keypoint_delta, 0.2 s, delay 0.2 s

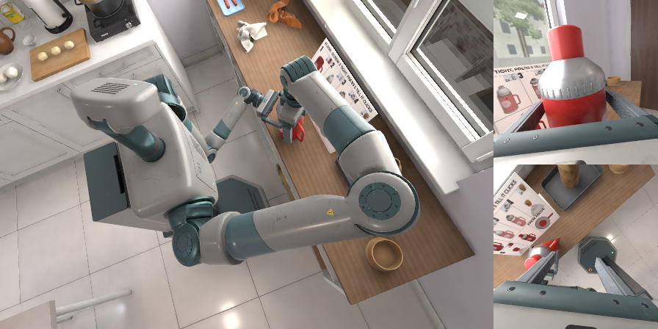R 50 760 387, 1 100 1, -49 1 -87, 99. L 70 1007 560, 86 0 -50, -50 0 -86, 128. Base. Camera 1174, -14 94 32, 99 15 0

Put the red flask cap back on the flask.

R501500485500501497500498497 L500500500 B500500500
